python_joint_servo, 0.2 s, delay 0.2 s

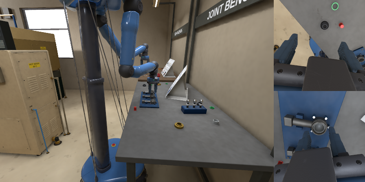R joints -10 -17 114 0 -97 -58, 328 -174 76, 0 0 -100, 92 -39 0, 42. L joints 0 30 83 0 -114 0, 601 214 232, 0 0 -100, 0 -100 0, 94. Torso joints 842. Base. Camera -457 -879 424, 62 72 -31, 76 -65 0
right.servo_j([-0.166, -0.292, 1.984, -0.001, -1.689, -1.005])
right.gripper.move(0.042)
left.servo_j([-0.004, 0.530, 1.454, 0.000, -1.985, 0.004])
left.gripper.move(0.094)
torso.move(0.842)
base.move(0.000, 0.000, 0.000)

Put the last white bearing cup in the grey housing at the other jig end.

right.servo_j([0.042, -0.278, 2.162, 0.001, -1.887, -1.005])
right.gripper.move(0.046)
left.servo_j([-0.005, 0.531, 1.452, 0.000, -1.984, 0.005])
